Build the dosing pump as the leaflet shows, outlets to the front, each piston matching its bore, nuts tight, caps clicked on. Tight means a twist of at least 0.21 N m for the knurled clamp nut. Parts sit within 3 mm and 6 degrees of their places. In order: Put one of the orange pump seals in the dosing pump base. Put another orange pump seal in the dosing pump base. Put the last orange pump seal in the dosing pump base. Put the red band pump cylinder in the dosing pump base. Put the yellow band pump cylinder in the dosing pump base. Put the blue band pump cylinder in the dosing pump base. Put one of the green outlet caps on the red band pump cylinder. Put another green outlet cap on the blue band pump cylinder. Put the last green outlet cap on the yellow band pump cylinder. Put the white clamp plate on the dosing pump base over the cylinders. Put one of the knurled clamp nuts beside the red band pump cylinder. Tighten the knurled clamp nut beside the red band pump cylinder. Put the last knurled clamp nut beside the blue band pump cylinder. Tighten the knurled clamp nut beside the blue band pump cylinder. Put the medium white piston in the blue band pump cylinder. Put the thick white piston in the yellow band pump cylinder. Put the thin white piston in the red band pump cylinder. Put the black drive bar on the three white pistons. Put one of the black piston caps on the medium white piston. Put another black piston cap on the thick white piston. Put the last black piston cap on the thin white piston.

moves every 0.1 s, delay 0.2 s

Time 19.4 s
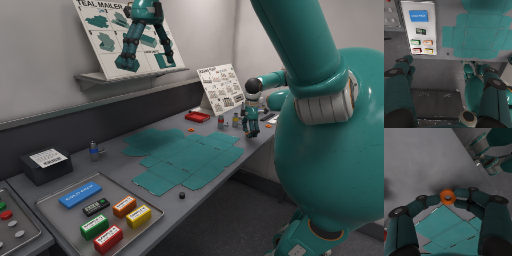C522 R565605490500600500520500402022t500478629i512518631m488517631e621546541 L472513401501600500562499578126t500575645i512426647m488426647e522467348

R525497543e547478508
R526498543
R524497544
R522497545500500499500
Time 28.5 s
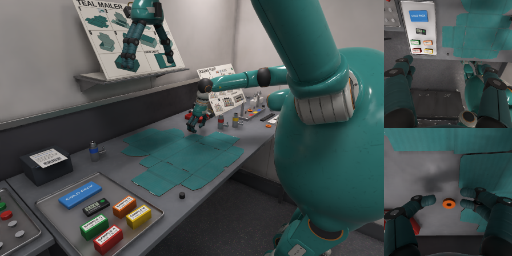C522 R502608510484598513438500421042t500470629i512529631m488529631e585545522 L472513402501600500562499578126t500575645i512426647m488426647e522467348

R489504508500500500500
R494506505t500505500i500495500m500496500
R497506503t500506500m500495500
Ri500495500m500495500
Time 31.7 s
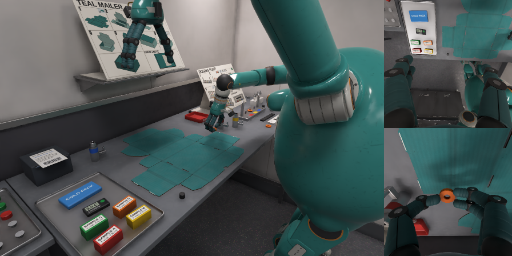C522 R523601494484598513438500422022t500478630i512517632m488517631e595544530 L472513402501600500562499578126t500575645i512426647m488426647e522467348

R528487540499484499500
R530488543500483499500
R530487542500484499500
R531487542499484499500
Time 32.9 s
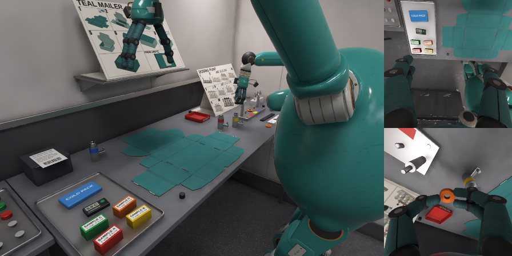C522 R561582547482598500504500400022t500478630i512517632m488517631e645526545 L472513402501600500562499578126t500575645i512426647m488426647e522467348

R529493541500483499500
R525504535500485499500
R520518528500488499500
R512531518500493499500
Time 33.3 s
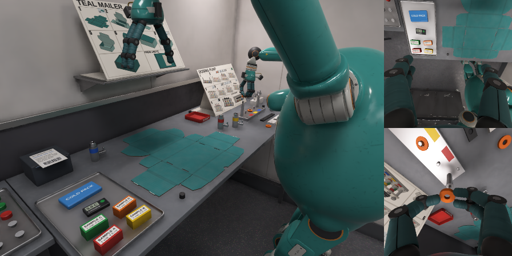C522 R573579565483598495529500404022t500478630i512517632m488517631e654522544 L472513402501600500562499578126t500575645i512426647m488426647e522467348

R506539509
R502538503
R501530501
R500517499
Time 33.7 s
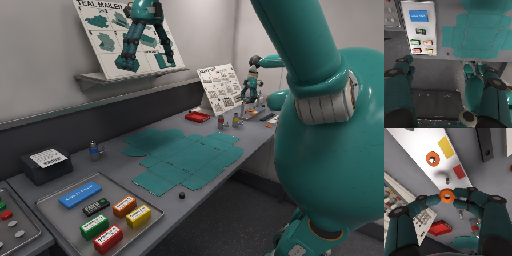C522 R578593572485599493537500407022t500478630i512517632m488517631e655527544 L472513402501600500562499578126t500575645i512426647m488426647e522467348

R500506500
hold
hold
hold
R500503499502500501500
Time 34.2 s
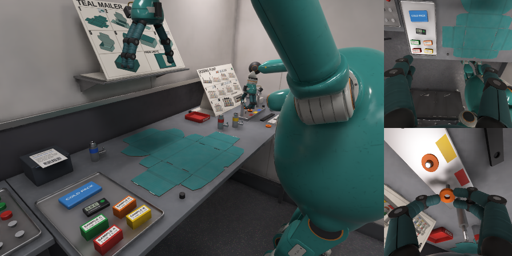C522 R578599572484599494537500407022t500478630i512517632m488517631e655530544 L472513402501600500562499578126t500575645i512426647m488426647e522467348

R501506499504500502500
R501508499
R500507499
R500509499
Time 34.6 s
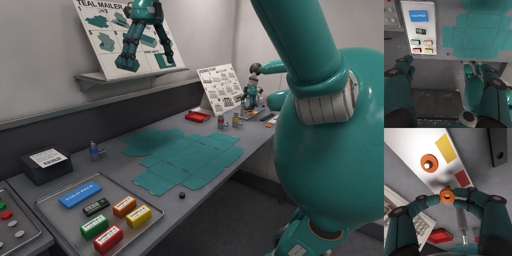C522 R578600572483599497536503407022t500478630i512517632m488517631e656530544 L472513402501600500562499578126t500575645i512426647m488426647e522467348

R500510500e498501501
R500512500
R500511500
R500506500
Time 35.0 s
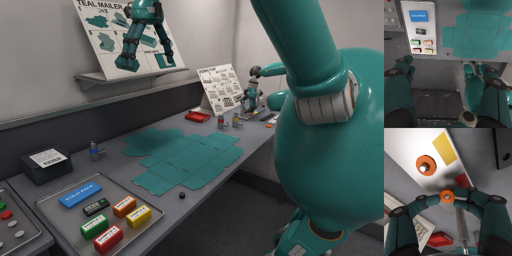C522 R578605571483598497536504407022t500478630i512517632m488517631e656531544 L472513402501600500562499578126t500575645i512426647m488426647e522467348

hold
hold
hold
hold
R500501500t500503499i500497499m500497499
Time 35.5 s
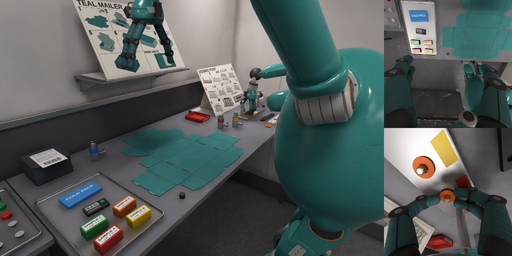C522 R578607571482598498536504407022t500478630i512517632m488517631e656532544 L472513401501600500562499578126t500575645i512426647m488426647e522467348

R500500500t500501500i500499500m500499500
Rt500498500i500502500m500502500
R500498500t500497500i500503500m500503500
R500490500t500495500i500505500m500505500
R500481500t500492501i500510500m500510500
R500485500t500496500i500509499
Ri500506499
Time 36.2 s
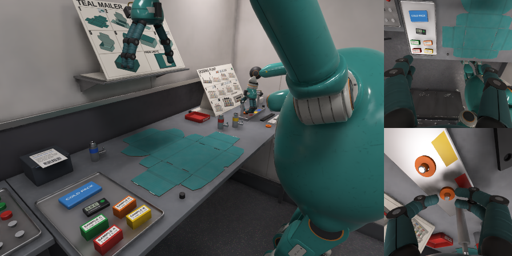C522 R578605571483598497536504407027t500475630i512519632m488519631e656531544 L472513402501600500562499578126t500575645i512426647m488426647e522467348

hold
hold
R500500500
hold
R501499498t500499500i500501500m500501500
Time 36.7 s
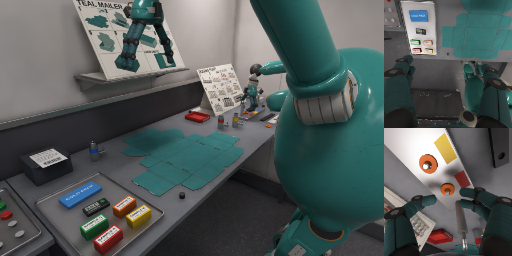C522 R578601571483598497536504407039t500471630i512528631m488528631e657530544 L472513402501600500562499578126t500575645i512426647m488426647e522467348

R505494490500500499500
R511489480501500497500
R518493467501500496500i500501500
R523500457500500495500
R524504454500500494500
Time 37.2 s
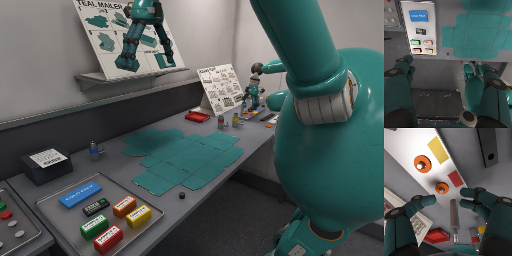C522 R580599567485599498537504407041t500470630i512528631m488528631e659527543 L472513402501600500562499578126t500575645i512426647m488426647e522467348

R524504454501500494500
R524504454501500494500
R524504456500500495500
R520503463500500495500
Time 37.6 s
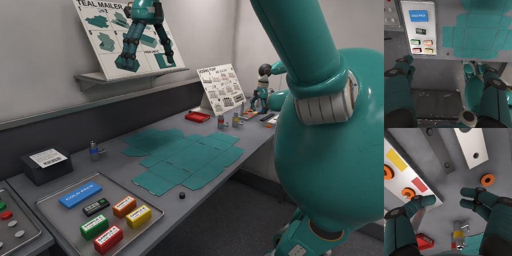C522 R591599548492600500537503407041t500470630i512529631m488529631e668522541 L472513402501600500562499578126t500575645i512426647m488426647e522467348

R514502472500500496500
R508502485
R503501495
hold
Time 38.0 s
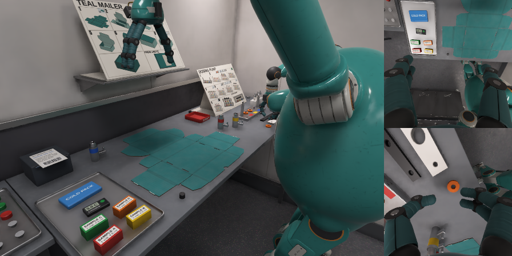C522 R599601531499600501537501407041t500470630i512529631m488529631e671519539 L472513401501600500562499578126t500575645i512426647m488426647e522467348

hold
hold
R500509499
R500519499499500500500
R500522499
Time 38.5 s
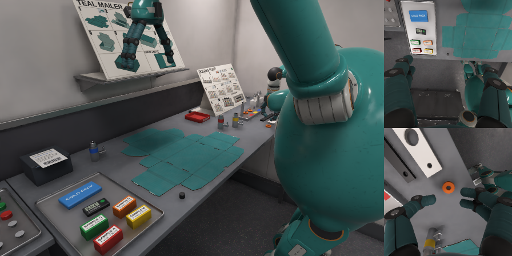C522 R600601530500600500537500407041t500470630i512529631m488529631e671519539 L472513402501600500562499578126t500575645i512426647m488426647e522467348

R501519499
R500514500
R500511500t500505500i500495500m500495500
R500507500t500506500
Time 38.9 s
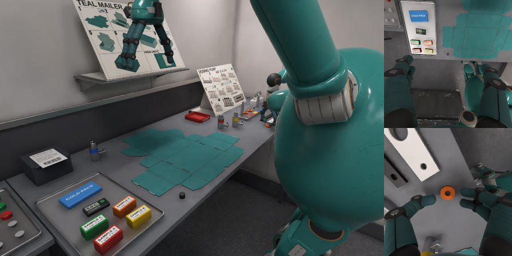C522 R600609530500600499537499407041t500470630i512529631m488529631e670524540 L472513402501600500562499578126t500575645i512426647m488426647e522467348

Ri500495500m500495500
R500501500i500495500m500495500
Rt500502500i500495500m500495500
Ri500495500m500495500
